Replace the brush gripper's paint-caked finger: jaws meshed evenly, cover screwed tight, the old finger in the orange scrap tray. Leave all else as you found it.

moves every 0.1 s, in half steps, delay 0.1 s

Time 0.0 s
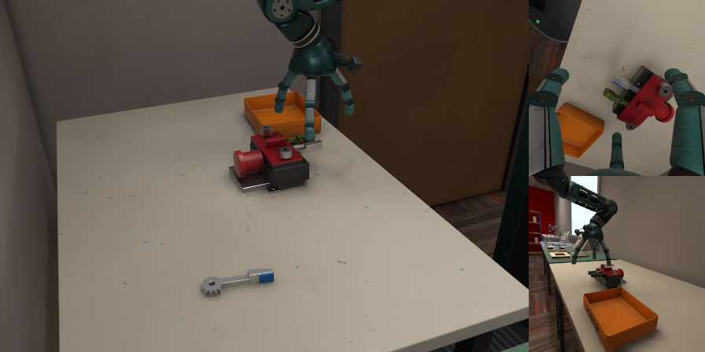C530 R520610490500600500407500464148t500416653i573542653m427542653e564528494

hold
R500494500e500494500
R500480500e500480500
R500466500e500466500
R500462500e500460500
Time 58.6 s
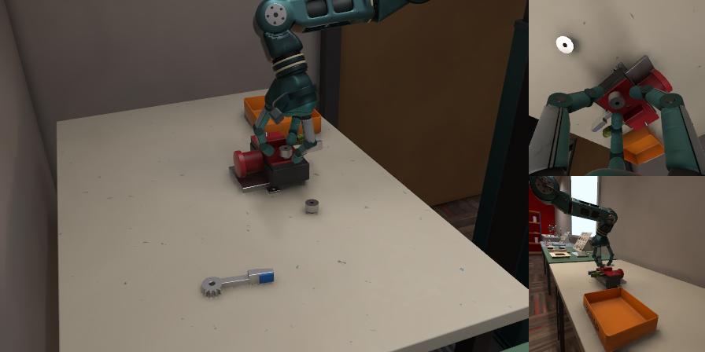C530 R506619472492598516453482587046t500469653i527515653m473516652e566545491

R498500501500608500500
R498500501500608500500
R498500501500606500500
R500502500501606502500
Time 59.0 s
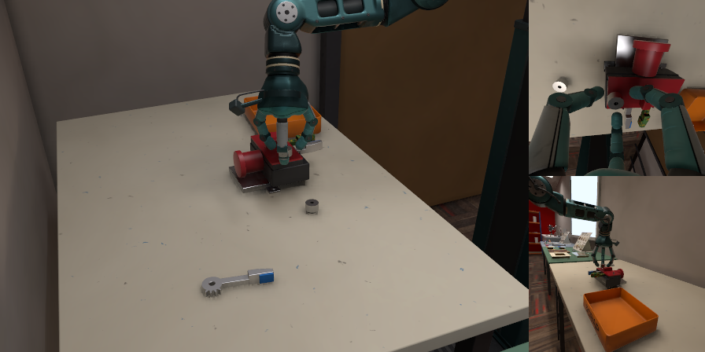C530 R505619472506598517529482594046t500469653i527515653m473516652e571548492

R498502501499600503500
R500502500499564503500
R499500498500524500500
hold
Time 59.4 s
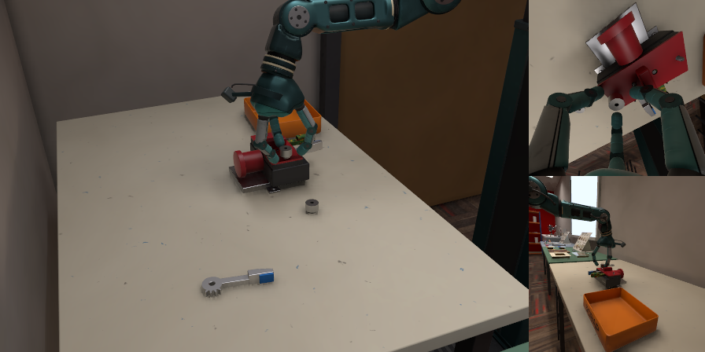C530 R505619472512599512570483570046t500469653i527515653m473516652e574549491

hold
Rt500503500i497499500m502499500
R503500501500498500500t500509500i493496500m507496500
R503500501500494500500t500512500i489494500m510494500
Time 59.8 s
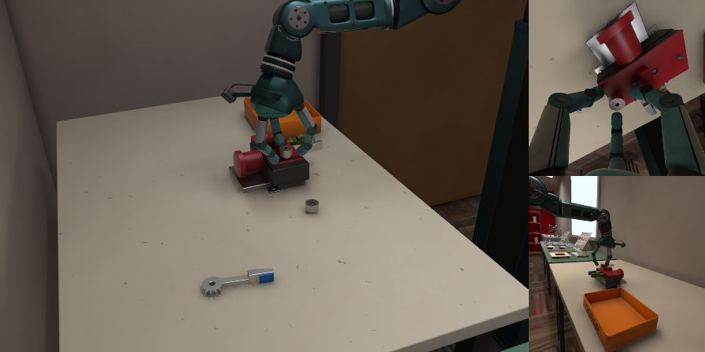C530 R505619472513598512569482570040t500472653i524514653m475514652e574549491

R502500499500482500500t500505500m510494500
R502500499500448500500t500505500i495497500m504498500
R502500499500412500500t500502500
R502500499500394500500t500515493i484491490m515492491
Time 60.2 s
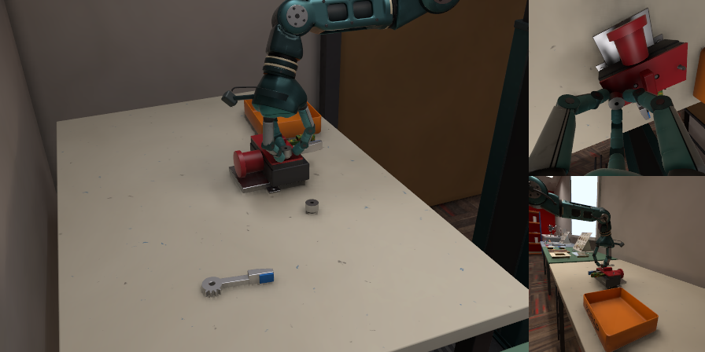C530 R506619472507598516540482590024t500479653i517510653m483510652e572549492

R503500501500392500500t500526485i470483477m529483479
R503500501499390498500t500529482i467481473m531482475
R503498501499390498500t500527484i468482475m530483478
R503496503500392500500t500528482i466480472m532482475
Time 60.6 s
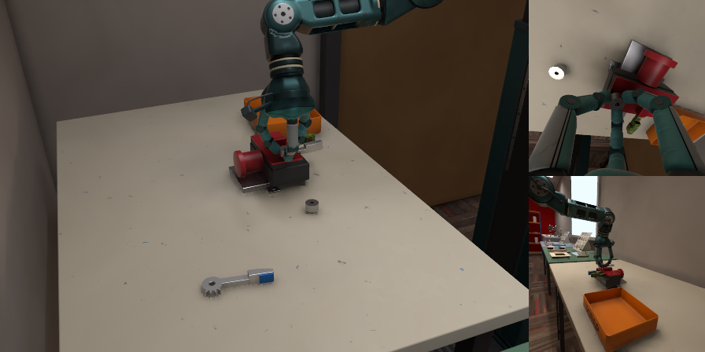C530 R506620472493598516463483591018t500482651i515509651m486508650e566545491

R503496503500392500500t500529481i465480470m533481473
R501496504500392500500
R501496504502390499500
R501496504502390499500t500530480i463479468m534481471
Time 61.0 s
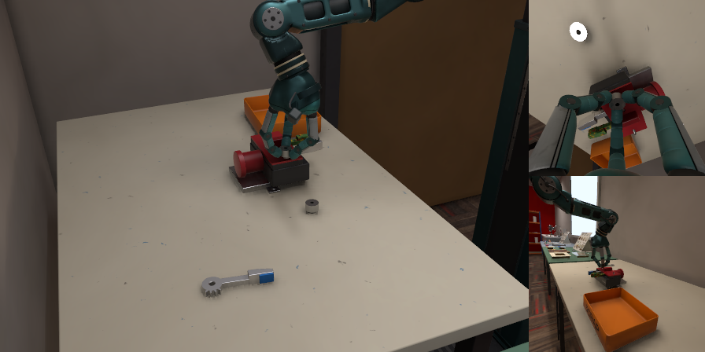C530 R506620472483598505405482527018t500483651i515509651m486508650e562542489

R501496504502390499500i463479467
R501496504500392500500t500531480m535480470
R500496504500392500500i462478466
R499496503500392500500
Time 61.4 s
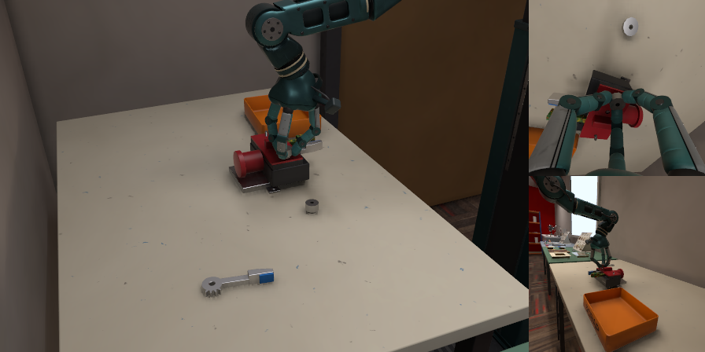C530 R506620472484598492410483460018t500483651i515509651m486508650e560541486

R499496503501390502500
R499496503501390502500
R499496503501390502500
R499496503501392502500t500530480i463479467m535481470
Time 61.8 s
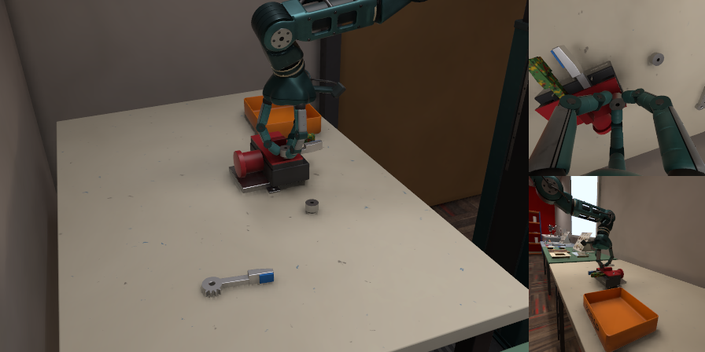C530 R505619473495598483466482408018t500483651i515509651m486508650e564543485

R498496501501392502500
R498498501501392502500t500530481m535481471
R500498500500394500500t500530480i463479467m535481470
R499498498500396500500i462479467m536481470
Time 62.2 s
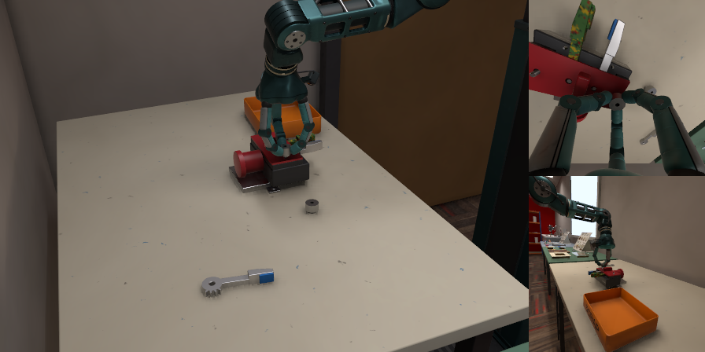C530 R505619473508598484542482411018t500483651i515509651m486508650e570547486

R499496498500396500500m536481470
R502496499500396500500m536481469
R500496500499402503500m536481469
R500498500499438503500m536481469
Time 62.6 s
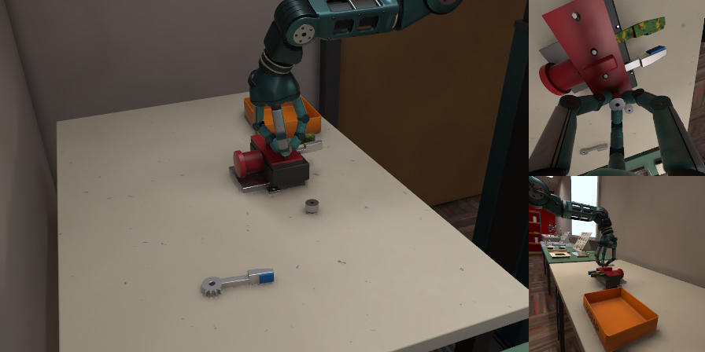C530 R505618472517598494591482464018t500483651i515509651m486508650e575549489

Ri462479466m536481469
R500500500500496500500t500528482i464480470m534483473
R500500500500500500500t500523487i470483477m528486480
Rt500522488i471484479m527487482
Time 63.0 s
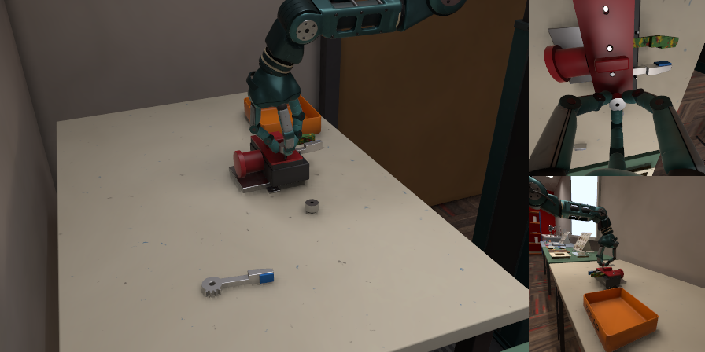C530 R505618472517599495595483473018t500483651i515509651m486508650e575549489

R500496500i471484479m527487482
R502490499i471484479m527487482
R502482493500498500500i471484479m527488482
R500476483501496502500t500522488i472484480m527488482
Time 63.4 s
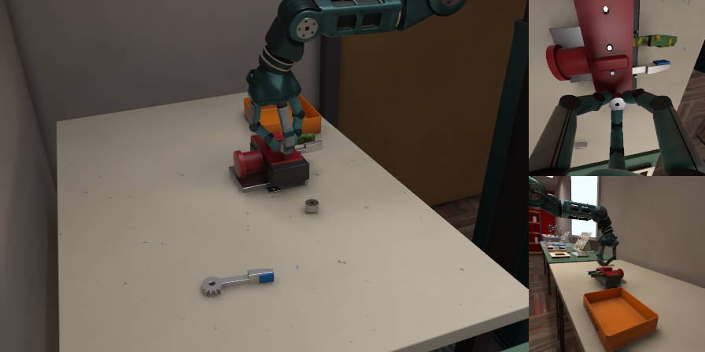C530 R506616472516599495595483473018t500483651i515509651m485508650e576550489

R498476462501492504500i472485480m526488483
R500482438502490506500i472485480m526488483
R501492412503486507500t500521488i472485480m526488483
R500502399501484508500i472485480m526489483
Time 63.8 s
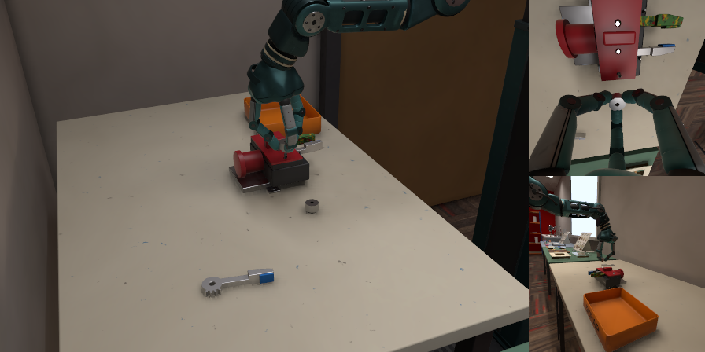C530 R505612460513599498597487480018t500482651i515509651m485508650e575549484

R501516406502484510500i472485480m526489483
R499532425500484511500t501523487i470484478m528488481
R500554451500484511500i470484478m528487481
R501570474499484509500t501526484i467482473m532485476
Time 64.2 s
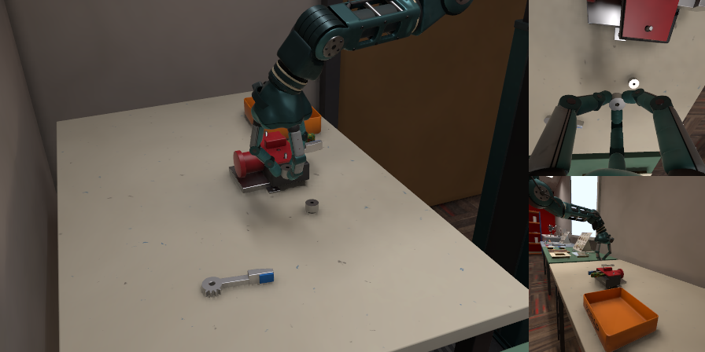C530 R505619444506600500600494492018t500483651i515509651m485508650e574546477

R500574489499486509500t501529482i464480470m535484473
R499568498498488507500t501530480i463479467m536483470
R502554499500492504500i463480468m536483471
R500536500500496504500t501530481i463480468m536483471
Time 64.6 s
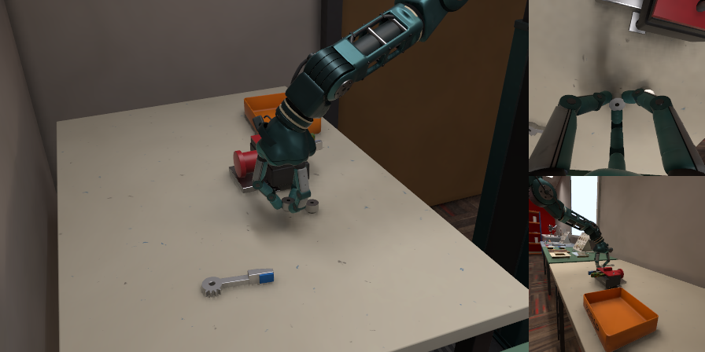C530 R505633442501600500600499501018t500483651i515509651m486508650e571544474

R500520500i463479468m536483471
R501510502t501528482i464480470m535484473
Rt501523487i470484477m529488480
Rt501521489i471485480m527489483
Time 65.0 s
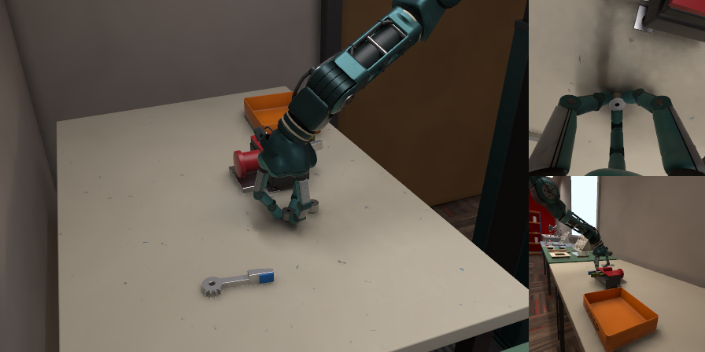C530 R505636442500600500600500502018t500483651i515509651m486508650e569543473

Rt501521488i471485479m528489482
R500500500t501522488i471484479m528489482
Rt500517491i477488485m521491487
Rt500506497i492496496m508497496
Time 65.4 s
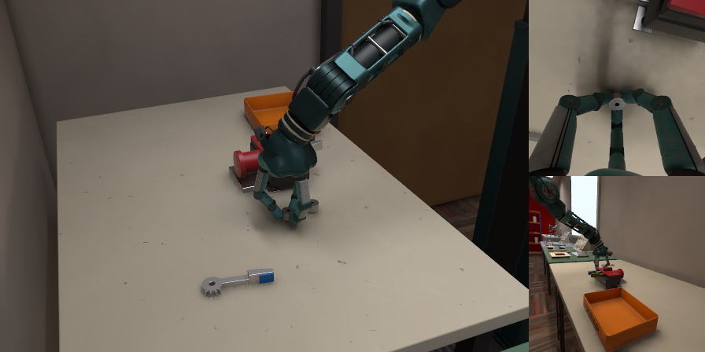C530 R505636442500600500600500501018t500482651i515509651m485508650e569543473

R500500500500498500500t500499500i501500500m500500501
Rt500499500m499500500
R500498500500500500500t500498500i501501500m499501500
R500488500500502500500t500498500i501501500m498501500
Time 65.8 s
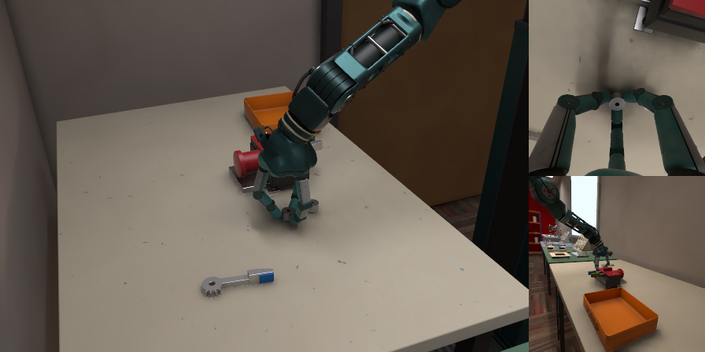C530 R505636442500600500600500502023t500480652i517510652m483510651e570543473

R500474500500504500500t500494500i505503500m495503500
R500446500500514500500t500493500i507504500m493504500
R501420502500526500500t500494501m494504501
R500406511500542500500i504502501
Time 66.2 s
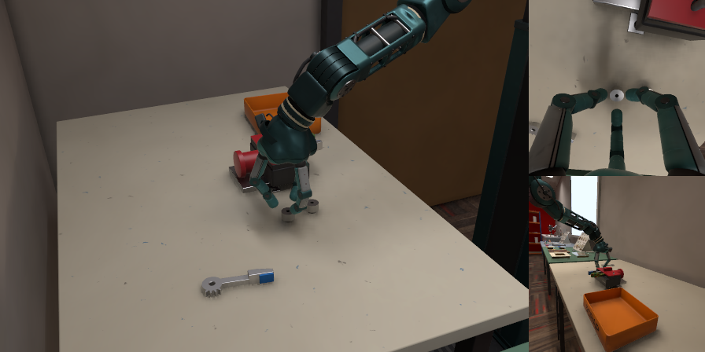C530 R505625442500600500600500492037t500473652i523513652m478513651e575547476

R497408527499556498500m498501501
R494436558501562497500t500499500
R491466589502564499500
R490488609502564499500
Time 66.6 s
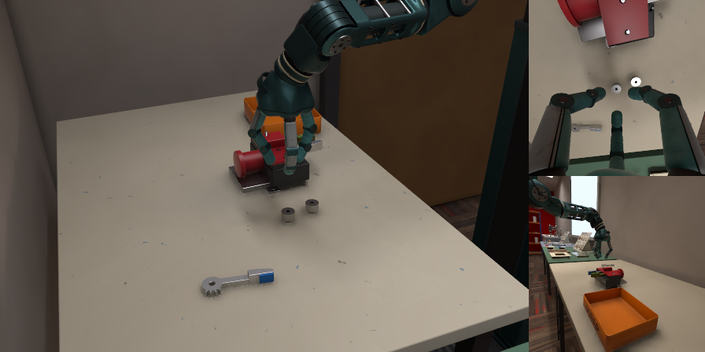C530 R504611453500600500587500451040t500471652i525514653m476514652e576548479

R490496615502564499500
R490502615502564499500
R491506606502564499500
R493520578502558499500
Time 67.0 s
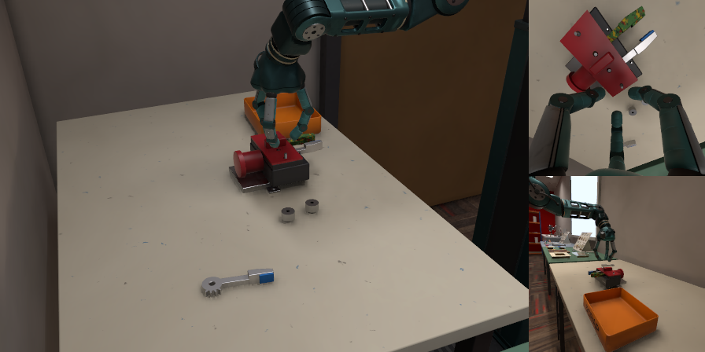C530 R502611477500600499556500417040t500471652i525514653m476514652e574548486

R495532549502548499500
R498536524502530499500
R499532509500516500500
R500524500
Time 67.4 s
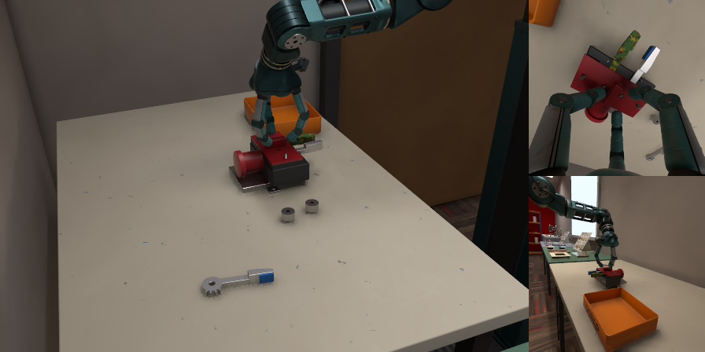C530 R502618484500600500533500406040t500471652i525514653m476514652e569546487

R499514498
R502508499
hold
R500500500
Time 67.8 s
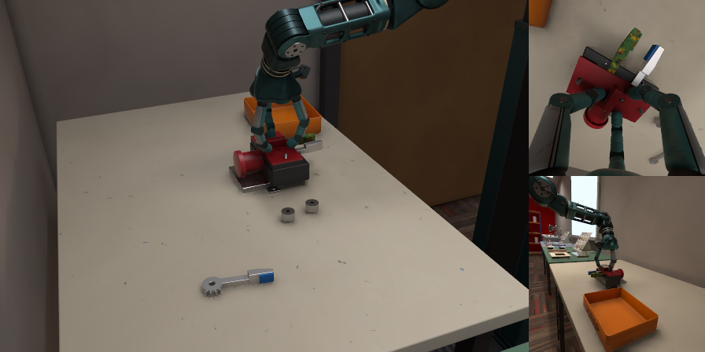C530 R502620484500600500533500406040t500471652i525514653m476514652e568546486

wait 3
Rt500505500i495497500m504497500
Rt500511500i490494500m509495500
Rt500512500i490494500m510494500
Rt500511496i485492493m514492494
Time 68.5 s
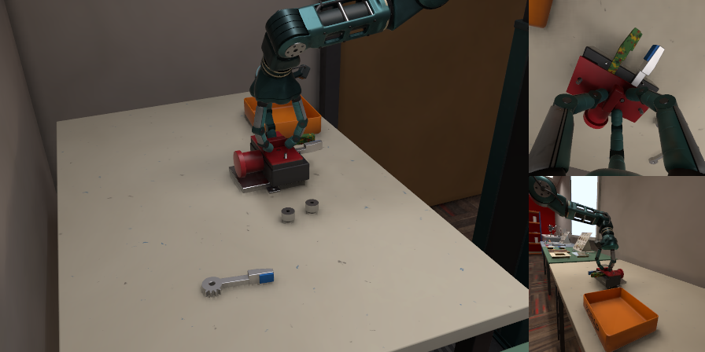C530 R502620484500600500533500406024t500479653i517510653m482510653e568546486

Rt500523486i471483478m529484479
Rt500534474i461478461m538478462
Rt500538471
Rt500543466i469482467m530482468
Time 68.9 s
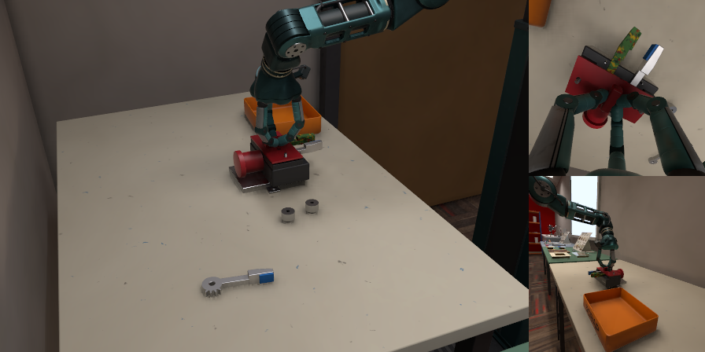C530 R502620483500600500533500406008t500477652i506503646m494503646e568546486

R499496503t500544465i471482469m529482470
R499490503t500543468i471481469m529482470
R499482503i471481469m528481470
R501476504i472480469m528481470
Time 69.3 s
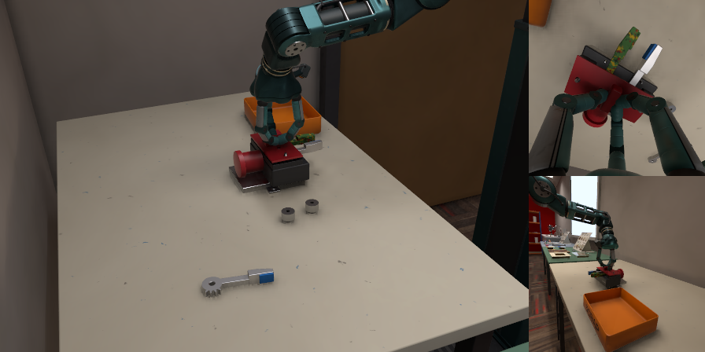C530 R502619483500600499533499406008t500477651i506503646m494503646e569546486

R512470508t500543468i472480470m528480470
R526468512i472480470m527480470
R549472516t500543467i473479470m527480470
R571480522i473479470m526479471
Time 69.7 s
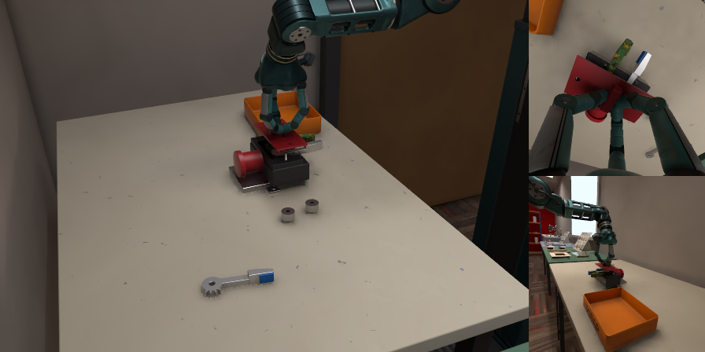C530 R509612486500600500533500406008t500477651i506503646m494503646e576550489

R590490528i474479471m526479471
R602496532i474478471m526479471
R605502533t500543467i474478472m525479472
R598508531t500544466i475478472m525478472
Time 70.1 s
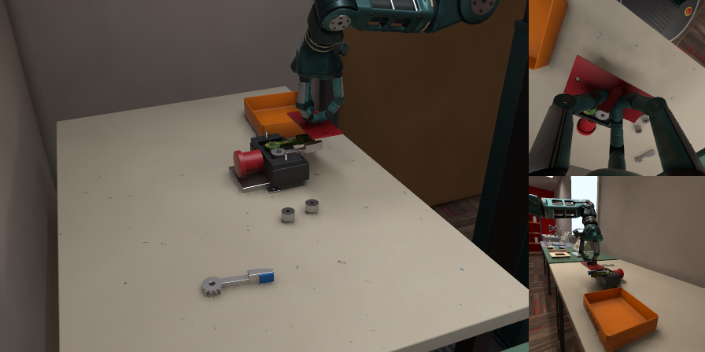C530 R527611492500600500533500406008t500477651i506503646m494503646e597556495

R580524525i475478472m525478472
R561540520i475478472m524478473
R537560512i476477473m524478473
R517574506t500544465i476477473m523478473
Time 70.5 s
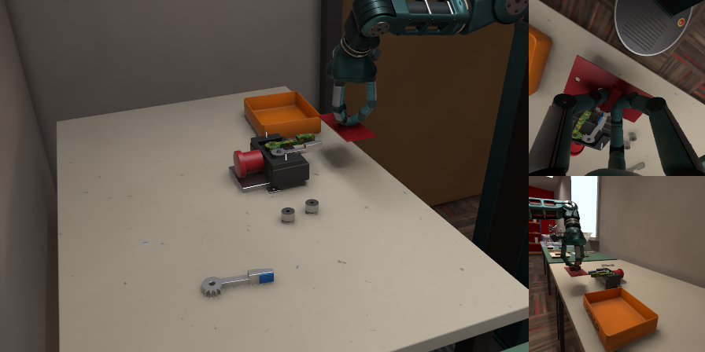C530 R541620497500600500533500406008t500477651i506503646m494503646e610557499

R505574502i477477473m523477474
R502564499i477477474m523477474
R500546500i478477474m522477474
R500530500i478477474m522477475
